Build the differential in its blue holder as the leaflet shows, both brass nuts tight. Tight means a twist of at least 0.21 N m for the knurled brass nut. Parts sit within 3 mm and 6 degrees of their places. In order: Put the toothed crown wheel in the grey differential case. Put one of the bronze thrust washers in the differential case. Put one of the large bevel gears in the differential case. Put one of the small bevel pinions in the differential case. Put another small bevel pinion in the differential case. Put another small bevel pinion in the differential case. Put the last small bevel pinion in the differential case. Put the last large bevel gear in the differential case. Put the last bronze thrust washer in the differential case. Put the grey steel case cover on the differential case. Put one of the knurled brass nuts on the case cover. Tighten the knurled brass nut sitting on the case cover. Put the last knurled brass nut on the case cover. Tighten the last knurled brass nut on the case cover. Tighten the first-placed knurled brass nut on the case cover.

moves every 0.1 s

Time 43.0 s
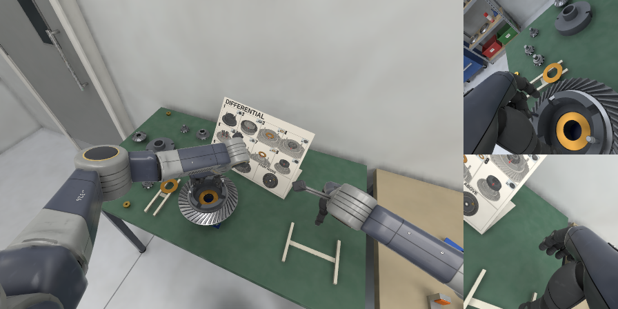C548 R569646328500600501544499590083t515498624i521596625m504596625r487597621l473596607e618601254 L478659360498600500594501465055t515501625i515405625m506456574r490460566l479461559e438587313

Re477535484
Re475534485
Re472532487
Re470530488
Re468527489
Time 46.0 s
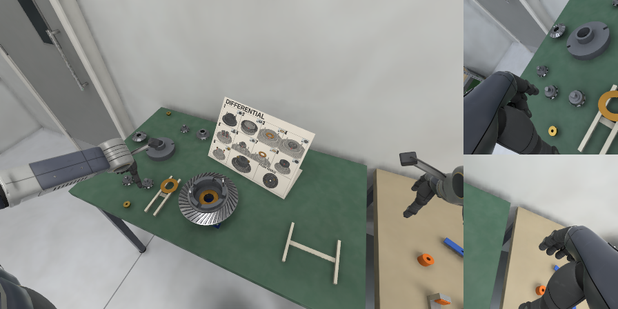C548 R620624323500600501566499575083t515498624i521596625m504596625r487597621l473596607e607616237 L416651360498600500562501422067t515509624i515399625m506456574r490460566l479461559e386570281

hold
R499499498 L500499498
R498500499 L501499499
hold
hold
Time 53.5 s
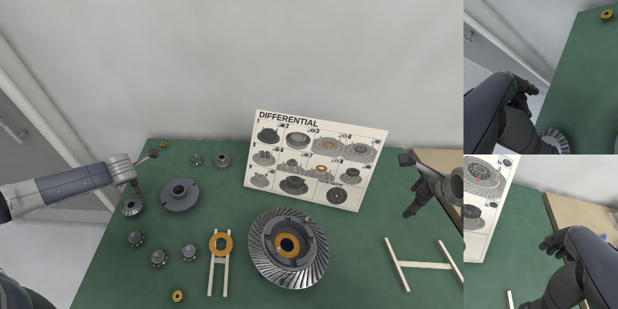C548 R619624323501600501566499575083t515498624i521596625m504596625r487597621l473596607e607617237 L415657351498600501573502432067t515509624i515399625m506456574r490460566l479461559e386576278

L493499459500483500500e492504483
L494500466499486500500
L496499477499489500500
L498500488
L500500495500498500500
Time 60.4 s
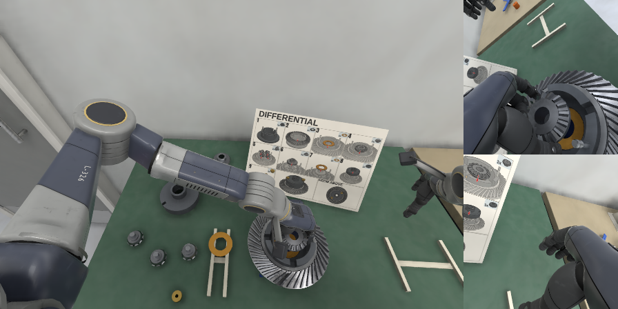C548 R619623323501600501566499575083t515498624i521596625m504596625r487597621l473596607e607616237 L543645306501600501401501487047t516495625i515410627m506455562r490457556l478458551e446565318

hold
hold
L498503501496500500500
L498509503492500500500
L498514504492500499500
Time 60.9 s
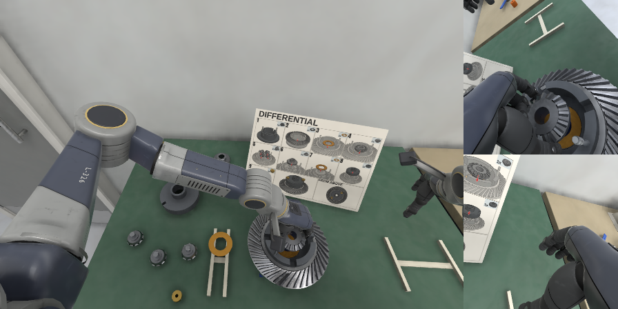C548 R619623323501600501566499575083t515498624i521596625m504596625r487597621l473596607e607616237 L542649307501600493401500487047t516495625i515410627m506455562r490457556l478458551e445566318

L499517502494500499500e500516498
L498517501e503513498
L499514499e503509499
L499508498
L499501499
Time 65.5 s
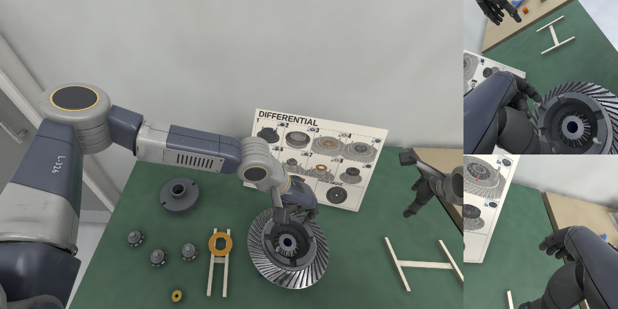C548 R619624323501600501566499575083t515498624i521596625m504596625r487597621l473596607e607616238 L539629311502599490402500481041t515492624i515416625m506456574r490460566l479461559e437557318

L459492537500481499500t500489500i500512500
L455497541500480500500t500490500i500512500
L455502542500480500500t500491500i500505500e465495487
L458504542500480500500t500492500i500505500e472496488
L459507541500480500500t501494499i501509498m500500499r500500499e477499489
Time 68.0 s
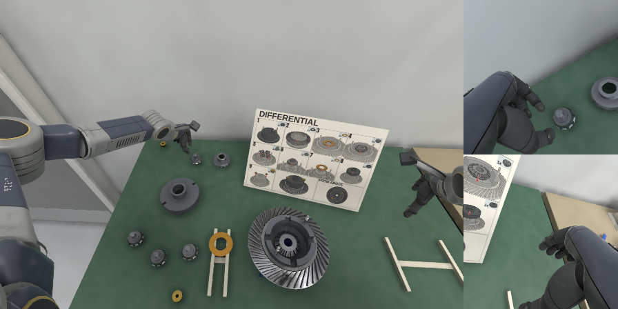C548 R619623323501600501566499575083t515498624i521596625m504596625r487597621l473596607e608616237 L460649392514599502501501400015t515475625i515433625m506456574r490460566l478461560e411565307

L500506507500485500500
L500507508500483500500
L500506507500483501500
L499504506500486501500e517503508
L499502503501492500500e511500505
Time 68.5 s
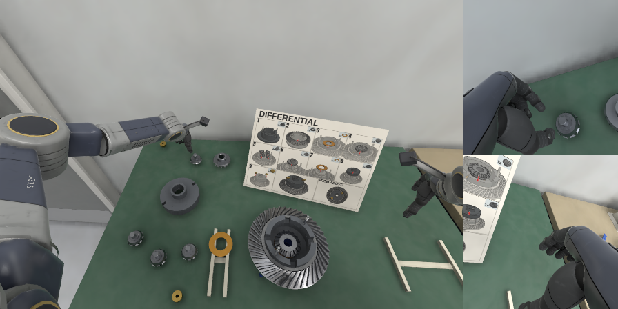C548 R619623322501600501566499575083t515498624i521596625m504596625r487597621l473596607e607616237 L460653397513599505529501404015t515475625i515433625m506456574r490460566l478461560e419567311

L499500500
hold
hold
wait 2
L500499499
L501499499
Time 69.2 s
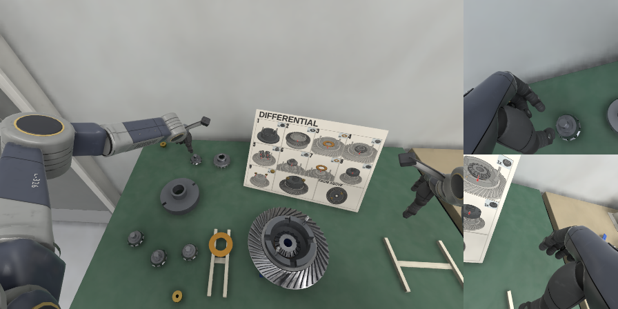C548 R619624322501600501566499575083t515498624i521596625m504596625r487597621l473596607e607617237 L460654397512599506532502405015t515475625i515433625m506456574r490460566l478461560e419567311

hold
hold
hold
L502509500
L505518502
L505524503
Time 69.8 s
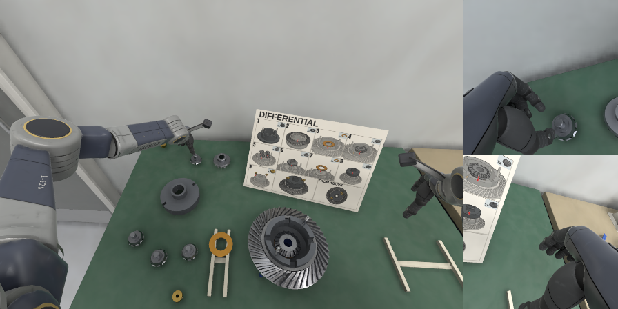C548 R619624323501600501566499575083t515498624i521596625m504596625r487597621l473596607e607617237 L461656398512599506532502405015t515475625i515433625m506456574r490460566l478461560e422570312

L504525503500500500500
L502523501
L501518500
L499510499e508505501
Le505501502
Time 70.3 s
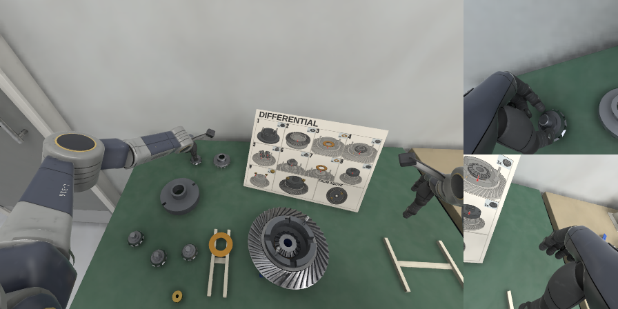C548 R619624322501600501566499575083t515498624i521596625m504596625r487597621l473596607e607617237 L462669399512599505531501405015t515475625i515433625m506456574r490460566l478461560e427578313

hold
hold
Lt500494500i500503500
Li500504500
Lt500494500
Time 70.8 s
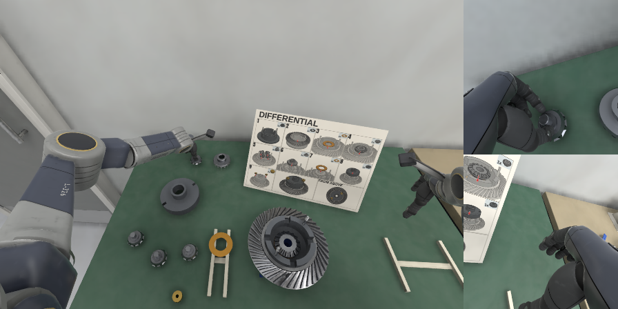C548 R619624322501600501566499575083t515498624i521596625m504596625r487597621l473596607e607617237 L462668399512599506532501405009t515470625i515435625m506456574r490460566l478461560e427578313

Lt500495500i500504500
Lt500499500i500504500
Li500504500
Li500504500
Li500505500
Lt501493498i501505498
Lt502480494i503516494m500500498r500500498l500500498
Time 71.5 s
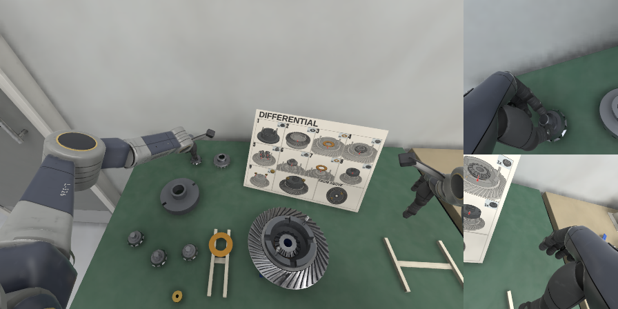C548 R619624322501600501566499575083t515498624i521596625m504596625r487597621l473596607e607617237 L462668399512599506532501405005t515468625i516441625m506456574r490460566l478461560e427578313

Lt503469487i505526487m500500497r500500497l501500497
Lt504467485i506529485
Lm500500497r500500497l501499497
Lt504469486m500500497r500500497
Rt500499500i499502500m500494499r500498500 Li506530485m500500497l500500498
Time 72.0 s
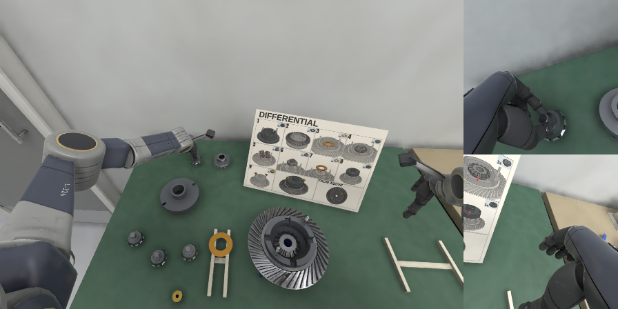C548 R619624322501600501566499575083t515498624i521596625m504596625r487597621l473596607e607617237 L462669399512599506532501405002t515466624i516442625m506456569r490460561l479460555e427578313

Rt500496500i497505500m500473492r500480498l500493502 Lm500500497r500500497l500500498
Rt500493500i496508499m501453471r501453481l504466501
Rt500492499i495507498m502457455r502450460l507445480 Lm500500497r500499497l500499498
Rt500494499r502466451l505453456
Ri498502499r502488464l502479456 Lm500500497l500499498
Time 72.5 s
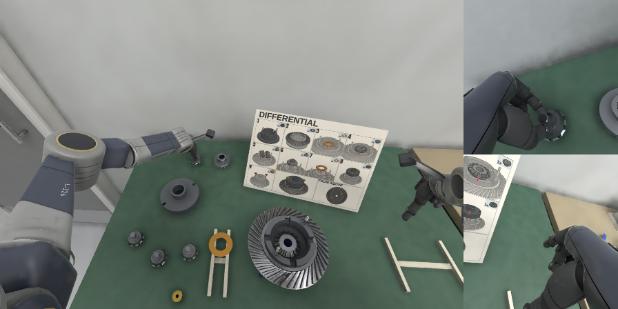C548 R619624322501600501566499575071t515488623i515605624m506544581r489541576l479537578e607617237 L462669399512599506532501405002t515466624i516442625m507456565r490459558l479459553e427578313

Rm500498493l500499472 Lm500500497r499499498
Rm500499495l500501492
Rm500500496r500500498l501500498
Rl501500498 Lt505469486m500499499r500498499l500499499
R496499499501499500500t500505501i500489502 L500497499
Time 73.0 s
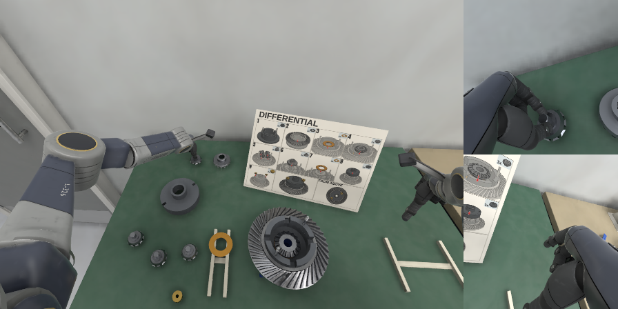C548 R619624322501600501566499575071t515488623i515605624m506544574r490540566l479539561e607617237 L462669399512599506532501405002t515466624i516442625m507455562r490458556l478458551e427578313

R485498500503495500500t500512501i500482502 L499488499
R472496501505490501500i500483501l500500499 L498476498
R458495502508485501500t500513500i500488500 L498462497500500499500
R447495503509481502500t500512500i500495500e481514493 L499454493500502497500e481471497
R443493503510480502500t500506500i500495500e480513493 L500456483499506493500e470472490
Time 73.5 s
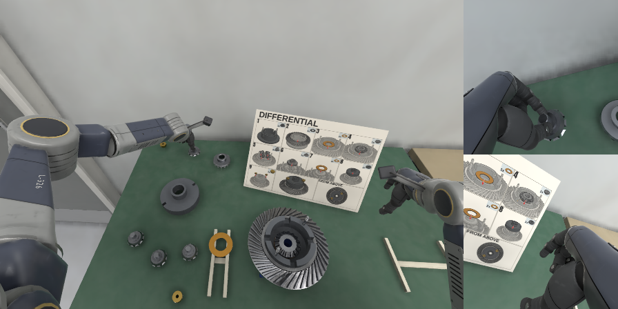C548 R599622324497599513545490589042t515506624i515584625m506544574r490540566l479539560e600622234 L462652397515599505530501404003t515466624i516442625m507455562r490457555l478458551e421569312

R443492503511479502500t500516500i501484499m500500497r500500498l500500498e479514494 L500463472498510488500e460480481
R443493503511479502500t500504500i500496500m500500499r500501500l500500499e478514494 L501470464498513483500e455491473
R443493503511479502500t500501500i500504500m500500501r500500501e478512496 L501474461498515481500e455502467
R443491504511479502500m500500502l500500501e480509498 L500477459498515480500
R444491505511479502500e484507500 L499478459498515480500
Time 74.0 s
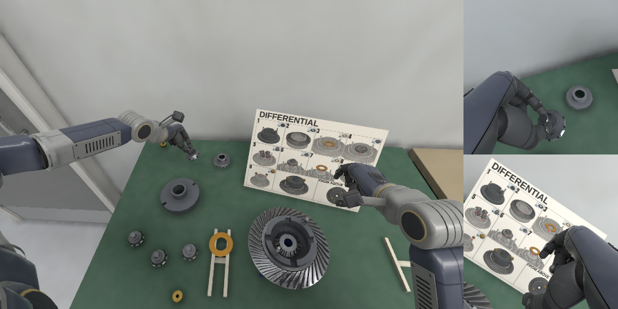C548 R567617327485594530508471595037t515511624i515583625m506544574r490540566l478539559e589629231 L464637377545589495504492400003t515466624i516442625m507455562r490457555l478458551e398565296

R444492505510479503500e486506501 L501477459498516480500
R445493504510480503500e489505502 L503476459498516479500
R445493503511479502500 L503476458498516479500
R445493503511479502500 L503477458498516479500
R444494503511479503500 L504477459498516479500
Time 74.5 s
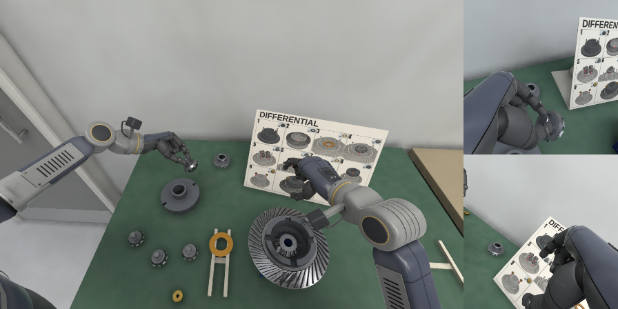C548 R536613330468587538474453584038t515510624i515583625m506544574r490540566l478539560e584631233 L466624355570567476473494404003t515466624i516442625m507455562r490457555l478458551e387585275

R443494504511479503500 L505478461498516480500
R445494505511479502500 L504481468498513484500e503520485
R446494506511479502500 L503486477498509488500e502512491
R447494506511479503500 L502493487499505493500e502507497
R447493507511480503500
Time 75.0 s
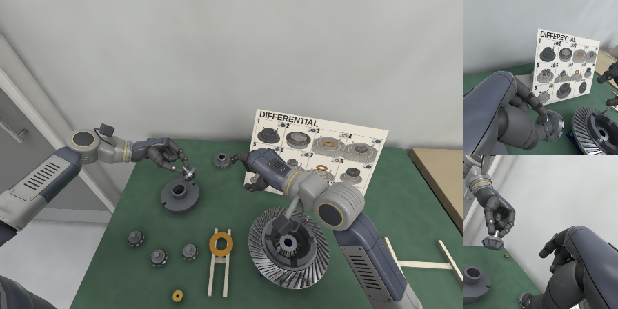C548 R504610332449577538447437557038t515510624i515583625m506544574r490540566l478539560e587630247 L467617342577551463456500410002t514466624i516442625m507455562r490457555l478458551e388594266

R447493507511480503500
R450493507510481502500 L501498499
R460494506508485502500
R472495504506490502500e504483532
R487496501504495502500
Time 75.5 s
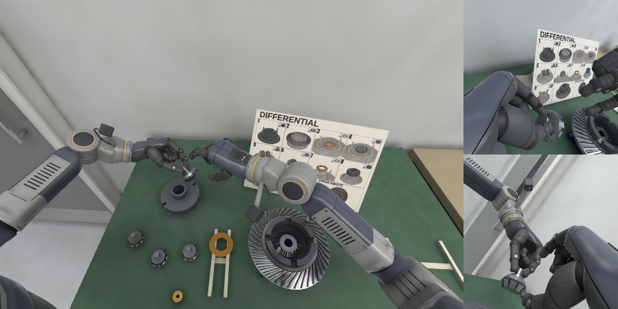C548 R482607334437571532436429531038t515510624i515583625m506544574r490540566l478539560e591621270 L467617342578551462456500410002t514466624i516442625m507455562r490457555l478458551e388594266

R497498499
R501499499 L501499498
hold
hold
hold
R502500499 L502499499
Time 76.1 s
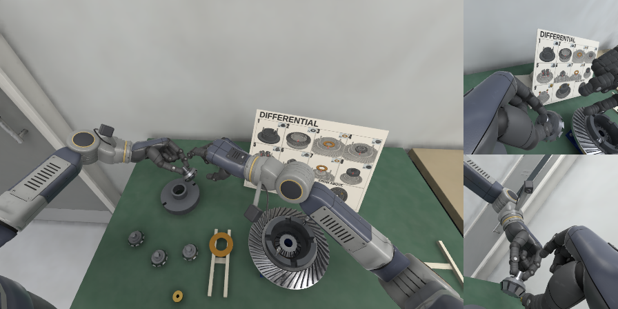C548 R482607334436570532437429531038t515510624i515583625m506544574r490540566l478539560e591620272 L467617342578551462456500410002t514466624i516442625m507455562r490457555l478458551e388595266

hold
R502499499 Lt507469486
hold
hold
R500501499
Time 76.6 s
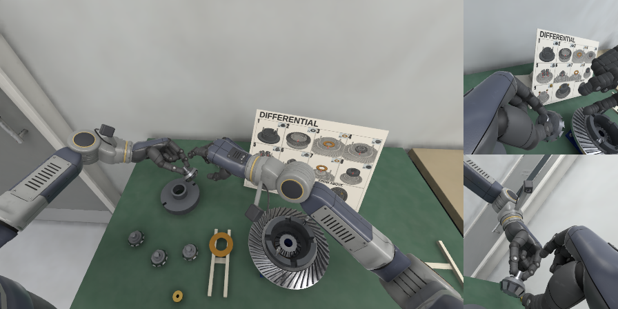C548 R482607335436570532437429531038t515510624i515583625m506544574r490540566l478539560e591620272 L468617342578551462456500410003t515466624i516442625m507455562r490457555l478458551e388595266

R495507500
R491513502500501501500 L501499499
R488516504
R488516504501501501500
R489513504
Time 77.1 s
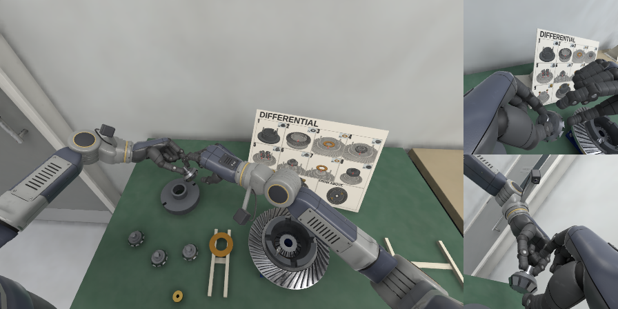C548 R476614337436569534438428531038t515510624i515583625m506544574r490540566l478539560e588622272 L468617342578551462456500410003t515466624i516442625m507455562r490457555l478458551e388595266

R489511504
R490510505
R491510505
R495506502
R499501499
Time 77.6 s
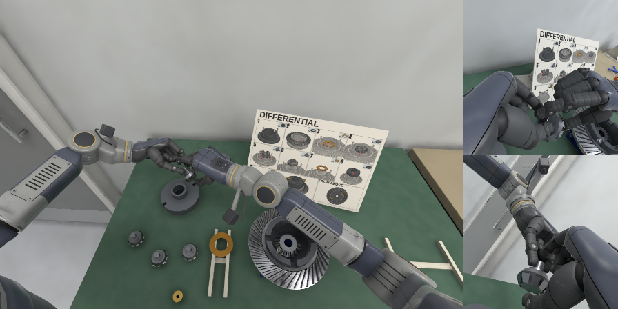C548 R472619339436569534438428531038t515510624i515583625m506544574r490540566l478539560e585622274 L468617342578551462456500410003t515466624i516442625m507455562r490457555l478458551e388595266

hold
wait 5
R501499498t500509500i500491500
Rt500513500i500488500
R502499498t500512500i500488500
Rt500504500i500496500m500500499r500500499
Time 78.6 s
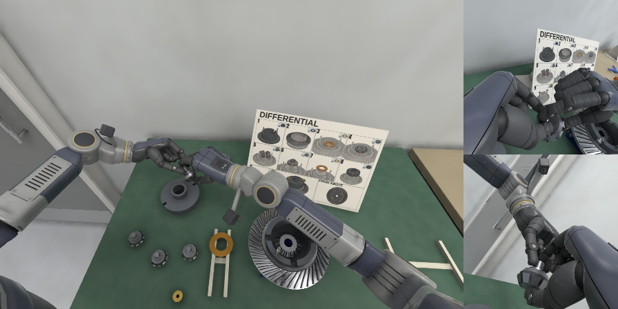C548 R472619339436569534438428531024t515519625i515574625m506544574r490540566l478539560e585622274 L468617342578551462456500410003t515466624i516442625m507455562r490457555l478458551e388595266

R501499499t501512497i501488497m500500497r500500497l501501498
Rt502524493i503476493
Rt503530490i504471490m500500497r500500497l501501497
Rm500500497r500500497
Rt503532490i504469490m500500497r500500497l500500498
R501499498m500500497r500500497l500500498
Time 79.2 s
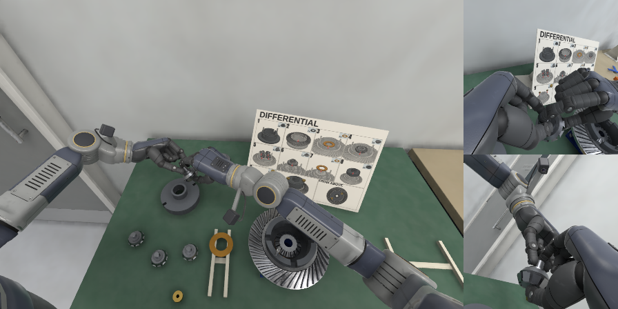C548 R472619339436569534438428531021t515522624i515572625m506544569r490540562l479540556e585622274 L468617342578551462456500410003t516466624i516442625m507455562r490457555l478458551e388595266

Rm500500497r500500497l500500498
hold
R502499498t503530491i505471491m500500497r500501497l500501498
Rt502528492i504473492m500500497l500501498
R503498498t502527493i504474492l500501498
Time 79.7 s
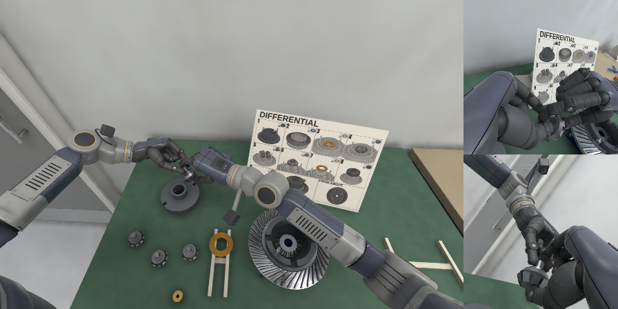C548 R472619339436569534439428531021t515522624i515572625m506544565r490541558l478541553e585622274 L468617342578551462456500410003t516466624i516442625m507455562r490457555l478458551e388595266

R509491493t502526493m500501498r500501499l500501498
R518483489501498500500t502525493i504475492r500501499
R528481484504493498500t501523493i503475492 Lt503469486
R533486482506488496500t502520494i502486496r499501499
R531496483507484494500t499485504i497518506m500499511r500498509l501497508
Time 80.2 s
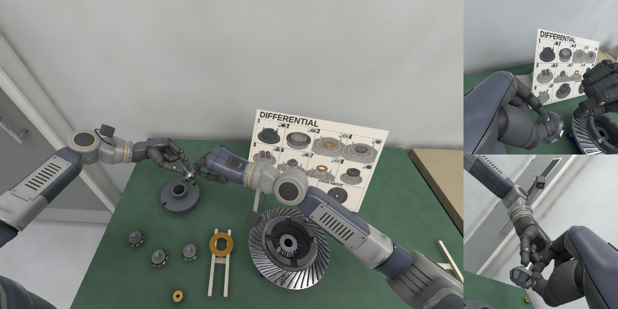C548 R483613334435569531434428522000t516541619i518552620m506545563r490542556l478542551e596616273 L468617342578551462456500410002t518466624i516442625m507455562r490457555l478458551e388595266

R528501483508480493500t499484505 Lt501470486
R529503480510477492500r500499508
R532505478511474491500m500500502
R534506478511473491500m500500501l500500501
R534507478512472491500e511485508 Lt502476488i504521488
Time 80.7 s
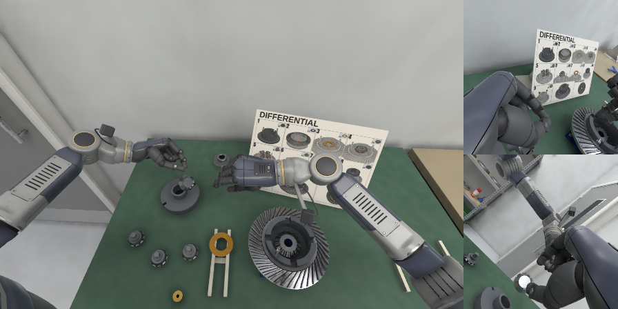C548 R499616323435574517424439478016t515525624i515569625m506543573r490540566l479539559e602613269 L468617342578551462456500410000t516458622i517450622m507455562r490457555l478458551e388595267

R534508478512472490500e512481511
R533507478511473490500e511480513 Lt499501502i499496503m500502512r500503511l501503509
R532507478511473490500e510481513
R533507478512473490500e509480513 L500500498t499500502i499498502
R534507478512472490500e509480511 Lt499497501i500503500
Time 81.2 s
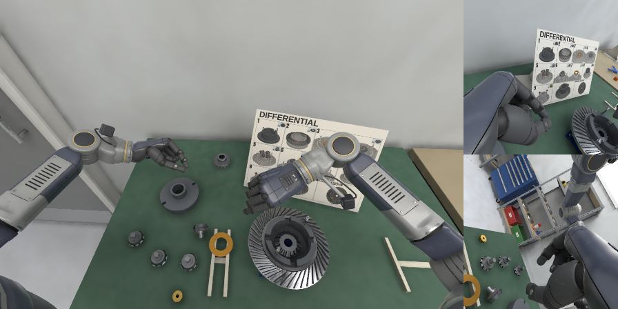C548 R517620312444583505438462431017t515524624i515569625m506543574r490540566l479539560e608603274 L467617342578551462456500410000t515460624i516446626m507457573r490460566l479461559e388595266

R535507477511472490500e509480508 Lt501489496i502512495m500499499r500500499l500500499
R534506477511473490500e509481506 Lt503476490i505524489m500500497r500500497l500500497
R534506477512473490500e510479505 Lt504468483i506531482m500500497l501500497
R533508477512473490500e515468505 Lt504469484i506530483m500500497r500500497l501499497
R532511479511474490500e517459505 Lm500500497r500500497l501499498
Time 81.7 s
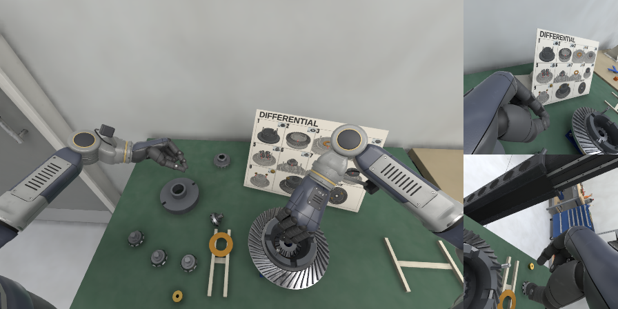C548 R536625300458591500476489403017t515524624i515569625m506543574r490540566l479539560e615591276 L467617342578551462456500410000t513457624i517449625m507457571r490460563l479461556e388595266

R525525483508479492500e511475501 Lm500500497r500500497l500500498
R516538488505486495500e502499497 Lm500500497r500500497l500500498
R508539493503493497500e498511496 Lm500500497r500500497l500500498
R503530498e497511498 Lm500500497l500499498
R500516499 Lm500500497r500499498l500499498
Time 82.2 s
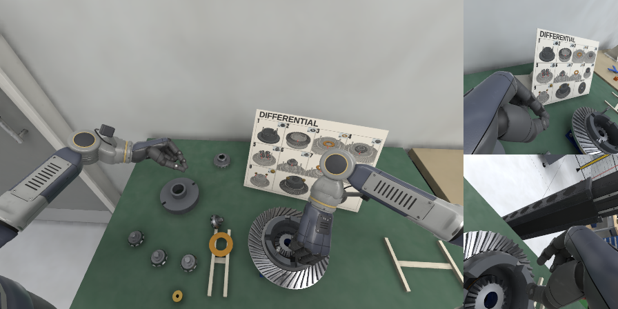C548 R544641296466594500498500400017t515524624i515569625m506543574r490540566l479539560e617589275 L467617342578551462456500410000t513457624i517449625m507456566r490460559l479460553e388595266

R500505499 Lr500499498l500499498
Lm500499498
Lr500499499l500499499
Lm500499499
Lr499499499
Lr499499499
R499500500 Lr499499499
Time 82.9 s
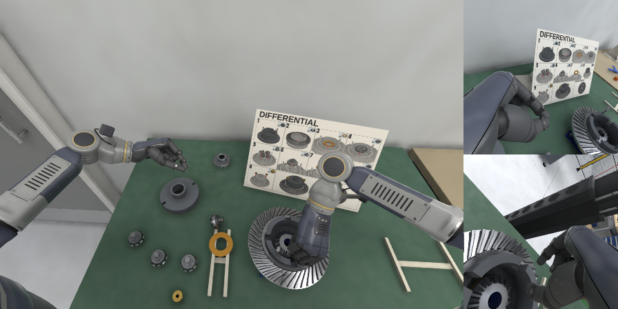C548 R544643296466594500498500400017t515524624i515569625m506543574r490540566l479539560e617589275 L467617342578551462456500410000t513457624i517449625m507455563r490458556l478458551e388595266

Lr500499499
hold
Lr500499500
hold
R501493498t500491500i500508500 L502502498503502500500t505475488i504524487r500500501l500500501
R501480498t500486500i500514500 L504508496508505501500t503497497i501504497m500501505r500502503
R506469499499502499500 L506515493513508502500t502521501i498479501m500500506r500501505l501501504
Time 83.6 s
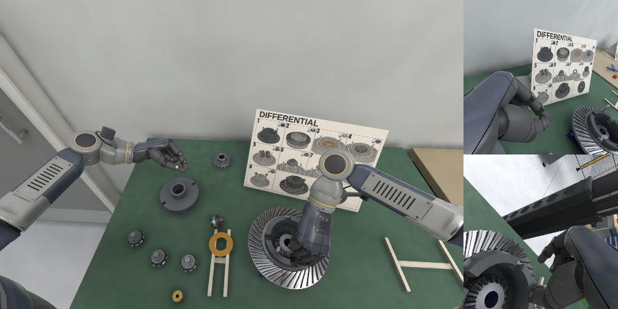C548 R544639296466594500498500400027t515518625i515576625m506544574r490540566l479539560e617588275 L468619341576553462453505412000t513457624i517449625m507456564r490458557l478458552e389596266

R514464498499507498500e513472494 L508520491517510502500t502530501i498472500m500502508r500502506l501502505
R523469498498512497500e518465486 L510522490520511502500i498472501r500501504
R530482498497516496500e518476476 L511523489522511502500t500516500i499485500m500501504r500500502
R537492498496519495500e516488468 L510524488522512502500m499499503r500500502l500500502
R543496499495523494500e514490464 L510525488521512503500r500500502
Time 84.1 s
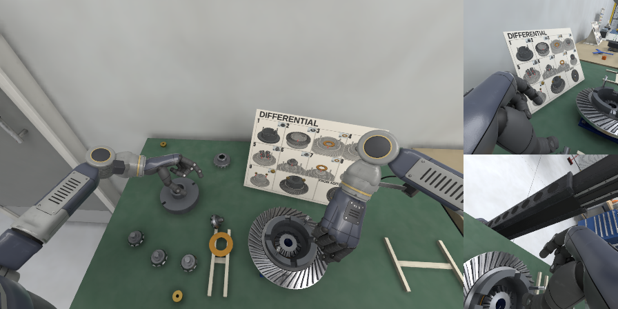C548 R558626296473596504474497403038t515510624i515583625m506544574r490540566l479539560e626576265 L473632337566569471436532430034t515487624i515419625m507457573r490459563l478460557e395606264

R546498500495526493500e512490462 L510525488521512503500r500501503l500500502
R547498500495527493500e509490464 L510525488521512502500r500500502
R547498499495527493500e507489465 L509525487521512502500
R548498499495527493500e504491470 L508525487522512503500l500501501
R548498500495526492500e503489474 L508525488522511503500
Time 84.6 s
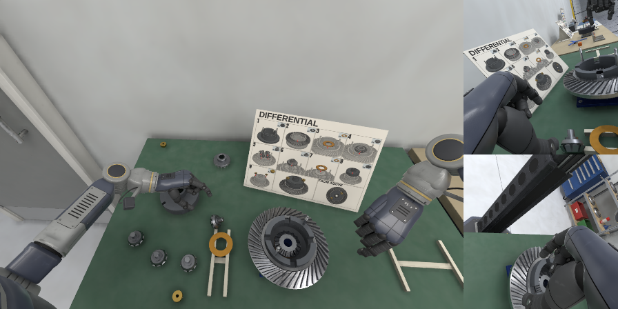C548 R584625297488599504430494429038t515510624i515583625m506544574r490540566l479539560e631570245 L477647331557581487421550463036t515488624i515419625m506456574r490459566l478460559e400614261

R546497501495525492500e501490481 L507524489521511502500l501501501
R540496501495522494500e501490485 L506521490518511502500
R530498501497517495500 L505518492515509502500e506506498
R518499500498511496500 L504512495510506501500
L501504498
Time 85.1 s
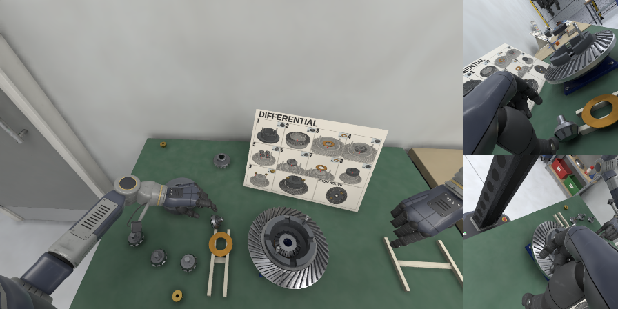C548 R603624298499600499409499459038t515510624i515583625m506544574r490540566l479539560e631565238 L480658328553585503416553494036t515488624i515419625m506456574r490459566l479461560e404619258

hold
hold
hold
hold
hold
L498499499
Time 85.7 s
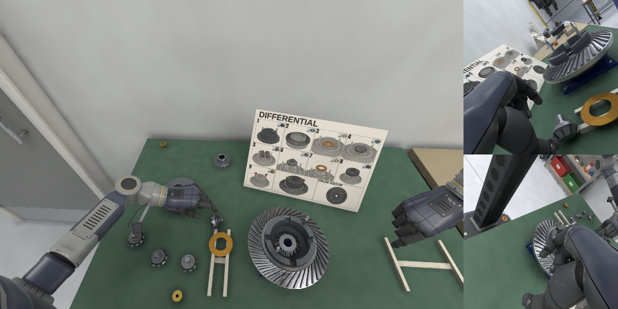C548 R603624298499600499409499459038t515510624i515583625m506544574r490540566l479539560e631565237 L481658328553585503416553494036t515488624i515419625m506456574r490459566l479461560e405619258

R498500499
hold
hold
hold
L504506499
L508513500501500499500
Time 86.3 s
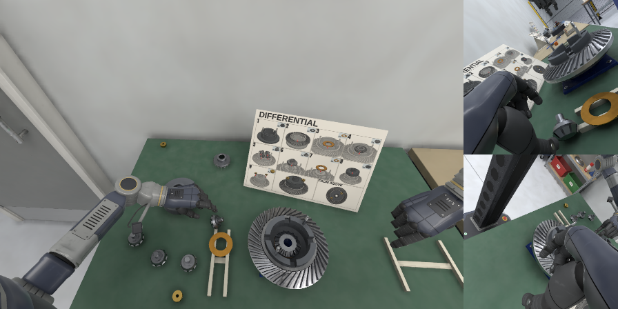C548 R603625298499600499409499459038t515510624i515583625m506544574r490540566l479539560e631566238 L481659328553585503416553494036t515488624i515419625m506456574r490459566l479461560e405619258

L510517500501501498500
L510517500500501498500
L510515499
L508513499
L507512500e504502504
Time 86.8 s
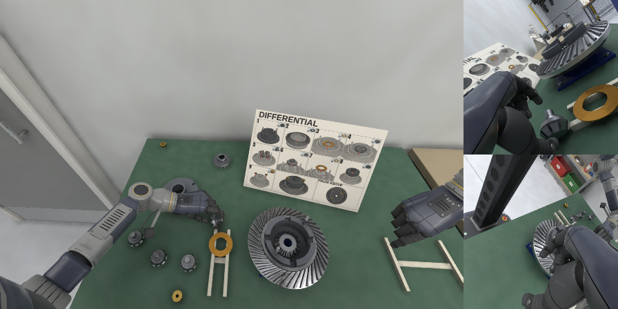C548 R603625297499600499409499459038t515510624i515583625m506544574r490540566l479539560e631566237 L487668328555583503417555495036t515488624i515419625m506456574r490459566l479461560e411623260

L506510500e503501505
L503506499
hold
hold
hold
Lt500492500i500508500
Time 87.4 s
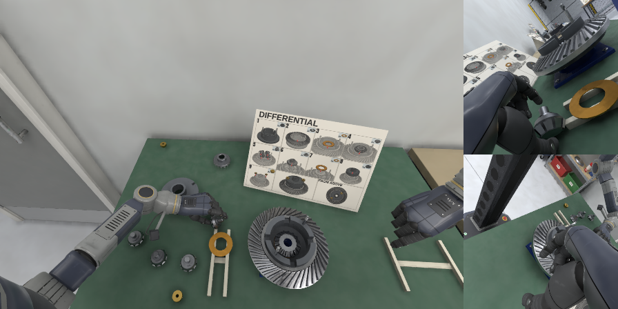C548 R603624298499600499409499459038t515510624i515583625m506544574r490540566l479539560e631565237 L488671328555583503417555495036t515488624i515419625m506456574r490459566l479461560e412623261

Lt500488500i500512500
Lt500499500i500502500
Lt501491499i501508499m500500499r500500499l500500499
L499500499500499500500t501480495i502519495m501500497r500500497l500500497
Lt503467490i504531490
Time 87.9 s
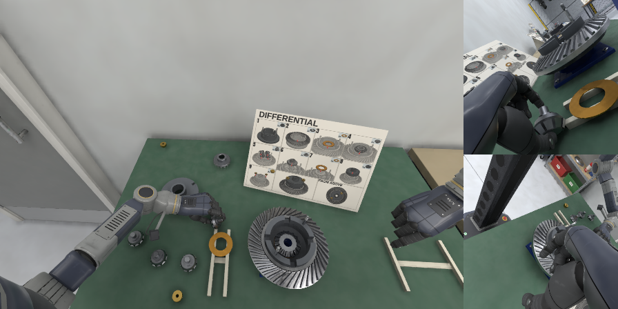C548 R603624297499600499409499459038t515510624i515583625m506544574r490540566l479539560e631565237 L488671328555583503417555495023t515480624i516427625m506456573r490459565l479461559e412623261

Lt503468490i504531489m500500497r500500497l501500497
Lt503468490i504532489m500500497r500500497l501499497
Lm500500497
Lm500500497r500500497l500500498
R500499500500501500500 L499498499i505531490m500500497r500500497l500500498
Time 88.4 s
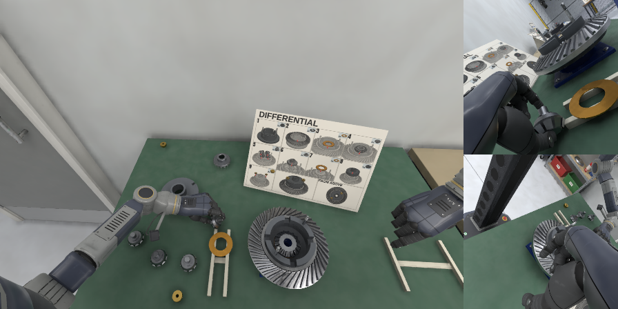C548 R603624297499600499409499459038t515510624i515583625m506544574r490540566l479539560e631565237 L488671328555583503417555494022t515479624i514428625m507456568r490460561l479460554e412623261

R505499504500506500500 L499491499t503470491i505529491m500500497l500500498
R511499508500511500500 L498481499t503471491i505527491m500500497r500499497l500499498
R517499512500517500500 L499470500t502474492i504525492m500500497
R521499515501522500500 L501461500t501476494i503522494m500499498l500499499e487490504
R524499518501524500500 L505455498501500500500t502477494r500499499l500499499e485487505
